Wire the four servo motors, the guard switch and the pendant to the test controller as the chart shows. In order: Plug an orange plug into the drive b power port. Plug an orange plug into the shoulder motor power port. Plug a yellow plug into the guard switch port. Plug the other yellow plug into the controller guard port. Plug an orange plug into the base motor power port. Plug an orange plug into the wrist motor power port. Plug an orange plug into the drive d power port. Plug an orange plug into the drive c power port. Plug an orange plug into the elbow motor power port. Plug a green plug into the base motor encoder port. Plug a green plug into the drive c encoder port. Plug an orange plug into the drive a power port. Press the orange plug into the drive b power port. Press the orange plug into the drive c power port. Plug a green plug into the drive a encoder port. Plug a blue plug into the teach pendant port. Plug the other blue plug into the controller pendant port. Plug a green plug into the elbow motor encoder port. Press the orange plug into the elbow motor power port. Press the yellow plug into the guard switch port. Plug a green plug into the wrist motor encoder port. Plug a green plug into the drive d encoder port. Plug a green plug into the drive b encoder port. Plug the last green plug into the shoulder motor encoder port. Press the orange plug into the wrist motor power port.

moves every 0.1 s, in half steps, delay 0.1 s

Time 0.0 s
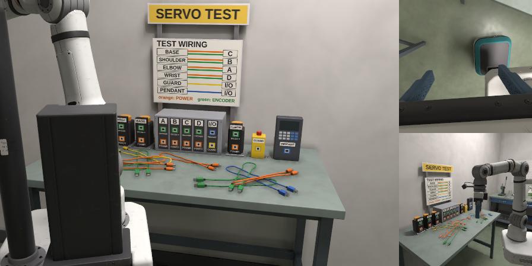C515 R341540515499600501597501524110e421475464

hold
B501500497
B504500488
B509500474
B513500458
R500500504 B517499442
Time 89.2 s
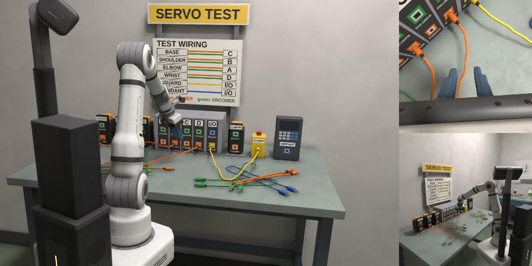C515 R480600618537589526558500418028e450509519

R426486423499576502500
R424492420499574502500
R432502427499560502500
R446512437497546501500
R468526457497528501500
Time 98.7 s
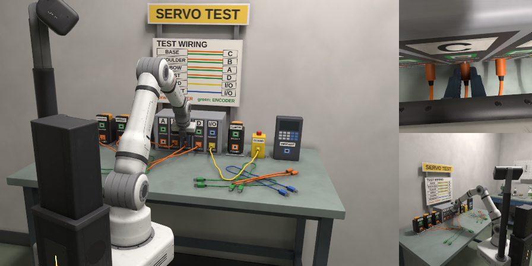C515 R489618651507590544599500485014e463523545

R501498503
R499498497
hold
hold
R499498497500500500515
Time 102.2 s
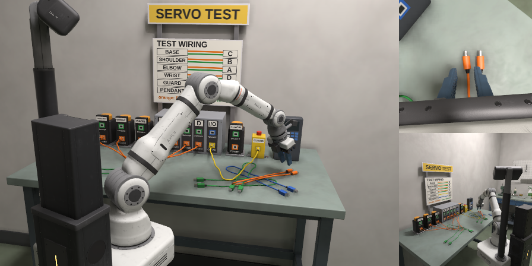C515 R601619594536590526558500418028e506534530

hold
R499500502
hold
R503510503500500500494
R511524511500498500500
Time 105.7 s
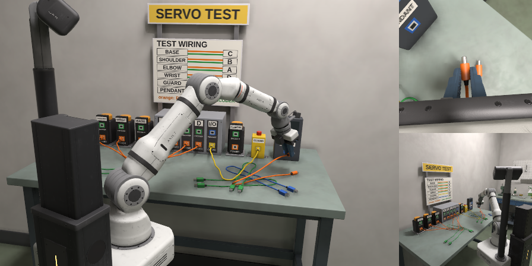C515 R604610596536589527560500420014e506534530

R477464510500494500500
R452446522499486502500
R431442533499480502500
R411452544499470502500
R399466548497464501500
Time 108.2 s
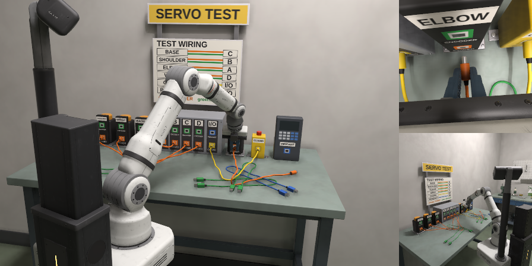C515 R547618635507591542599500484014e488529541

R501500513
R501500513
R502500516
R504498517
R503498519
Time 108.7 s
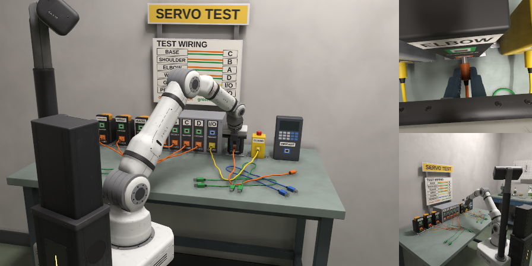C515 R547618639507591541599500484015e489531544

R504496521
R502496516
hold
R500496504
R499496497
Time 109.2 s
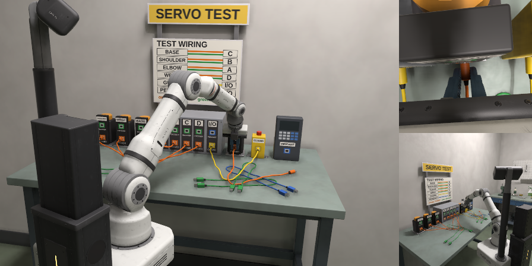C515 R548618641506591540599500484014e490533546

R498496495
hold
hold
hold
hold
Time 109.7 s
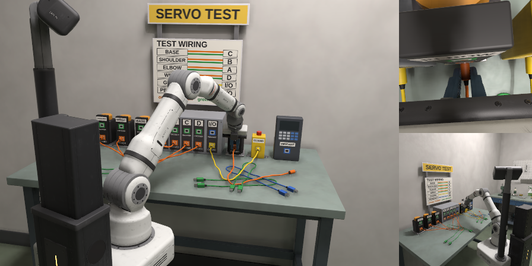C515 R548618641507591542599500484014e490532546

R498496495500500500514
hold
hold
hold
R501498498
R499480487
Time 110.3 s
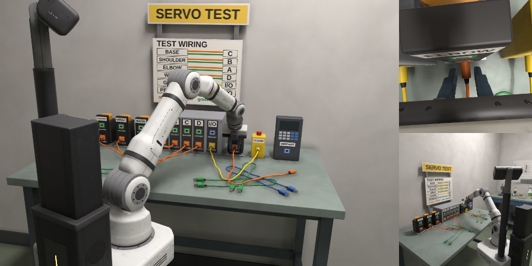C515 R547618640507591542599500484028e490532545

R498462473500504500500
R498450452500522500500
R498452436500544500500
R498460430500562500500
R497470432500572500500
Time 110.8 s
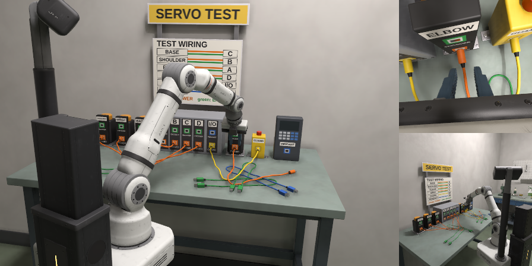C515 R548609631513591540595500469028e485525537

R499478439500574500500
R501482444500574500500
R500484446500576500500
R500486446498578499500
R501488444498580499500
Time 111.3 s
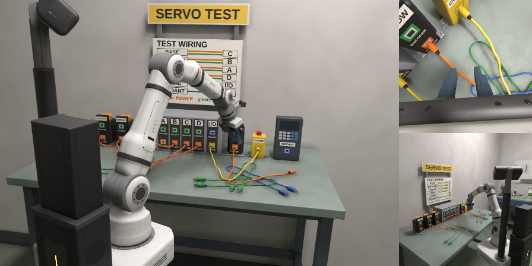C515 R549603614535590525557500418028e476517529

R502490447500582500500
R501490449500582500500
R499490448500580500500
R499490448498580499500
R501492449498582499500
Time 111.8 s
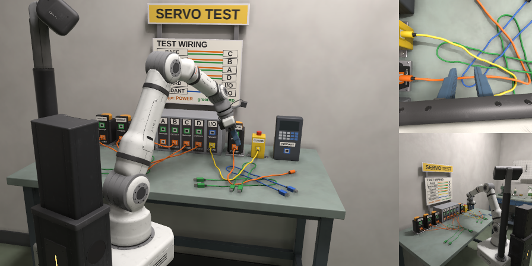C515 R549600597542590493482500402028e474517530

R501494449498582499500
R500494446498580499500
R499492444500580500500
R501494444500580500500
R502496442498580499500
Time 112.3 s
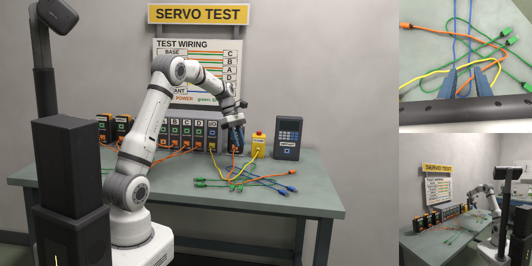C515 R548598583529590468426500432028e478519533

R500498440498580499500
R498500435498580499500
R499502433498576499500
R498508435500568500500
R496516440500558500500
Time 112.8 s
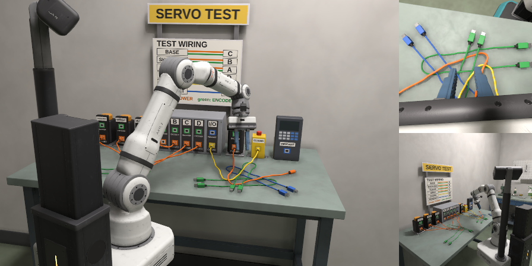C515 R546598567502590456400500497028e485521530

R495524453499538502500
R496530468499520502500
R500522485
R500508494
hold
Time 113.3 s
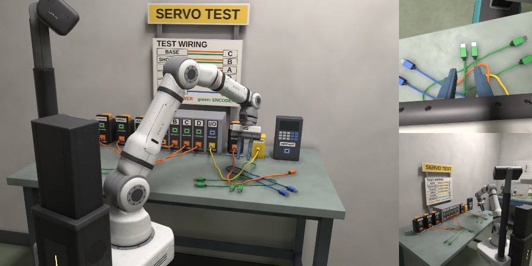C515 R545604557487589457404499527028e488521526

hold
R496526483503500497495
R492550467508500497500
R490562459512498496500
R493558465512498496500
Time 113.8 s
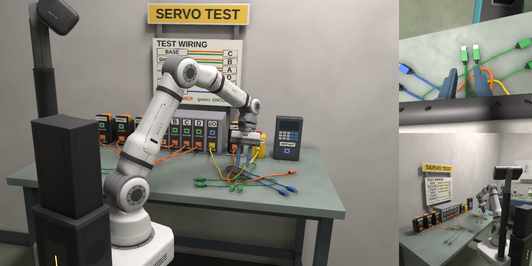C515 R544611552489591460404500527024e487520524

R492552471508500497500
R493548475507500499500
R495542481
R496536483505500498500
R497532490
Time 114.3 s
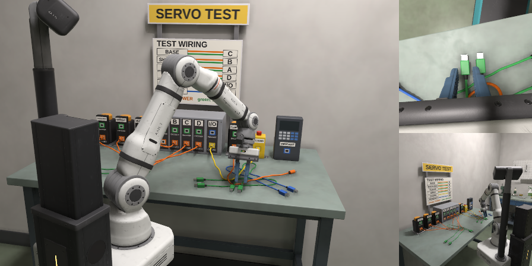C515 R542624545491594466404500526023e487518521

R499526493
R500520496
R499522497
hold
hold
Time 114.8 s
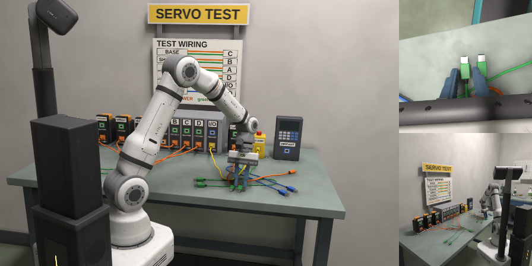C515 R542626545491594468404500526023e488518521

R500522496
hold
R500516496
R500506496
R501502496
R504502495
R504506495
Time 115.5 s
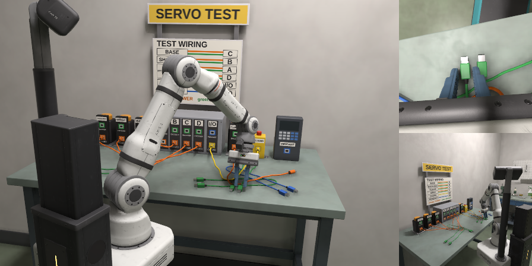C515 R542626544491594468404499526024e488519520

R501512496
R499516497
R499520497
R499522497
hold
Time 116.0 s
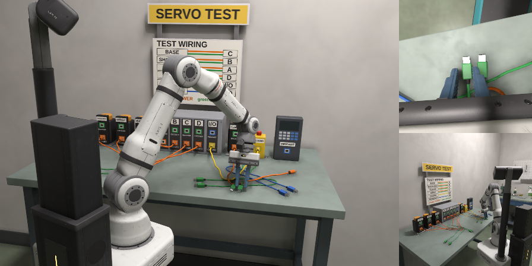C515 R543627544491594468404500526022e489519521

hold
hold
hold
hold
hold
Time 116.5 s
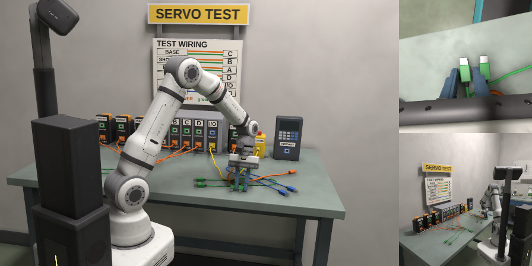C515 R543629544491594467404500526023e489520521

hold
hold
hold
hold
hold
R500500500500500500477
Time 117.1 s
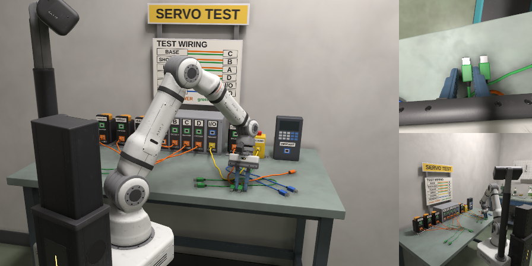C515 R543629544491594467404500526023e489519521

hold
hold
hold
hold
hold
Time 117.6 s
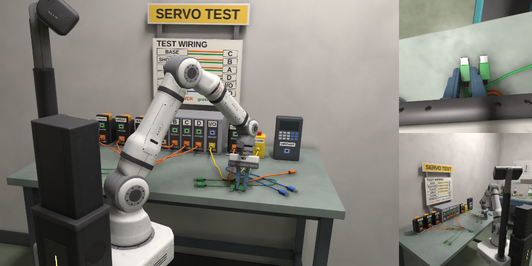C515 R543629544491594467404500526016e489519521

hold
R500490500499498502500
R500474500495498502500
R500458500
R499446497
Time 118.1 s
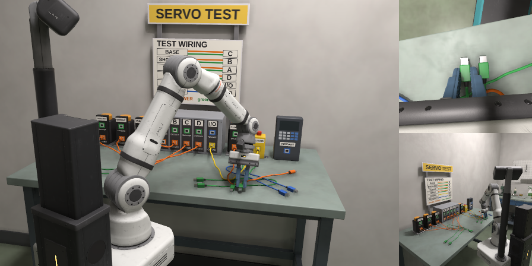C515 R543626544491593466403500526016e489519521

R499440497
R498442499
R500452500
R500464500
R500478500
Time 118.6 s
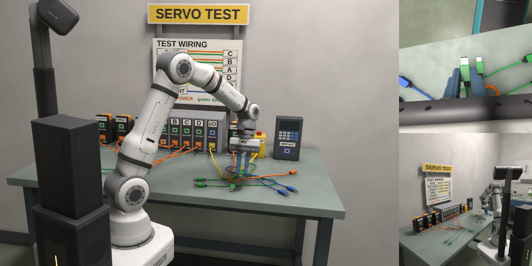C515 R543612544491593465403500525016e484516517

hold
hold
hold
hold
hold
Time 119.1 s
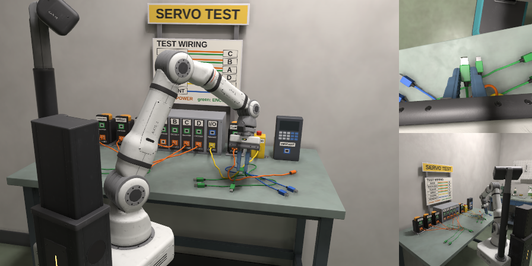C515 R543610544491593465403500525016e483515517

hold
R528474494500492500500
R556446490500484500500
R579424486500474500500
R585414487498466499500
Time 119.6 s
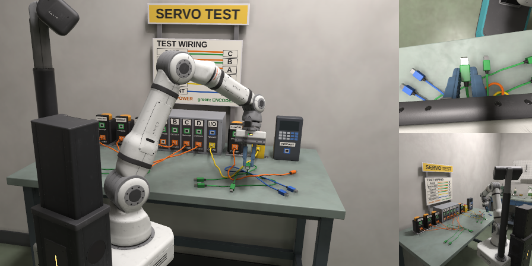C515 R550603542493593465402500518016e484516516

R592404485498456499500
R597396485498448499500
R595390484498442499500
R591388487498438499500
R585382491499432497500
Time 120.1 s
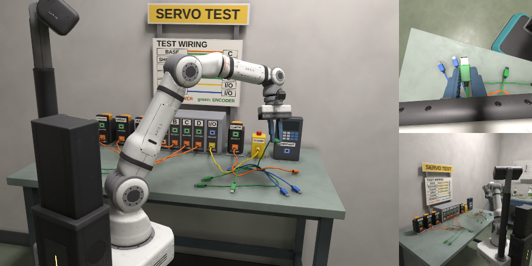C515 R575577539509593464403499475016e490518516

R577378496499428497500
R566374503498426499500
R556372510498424499500
R537370521501424498500
R513372531501424498500
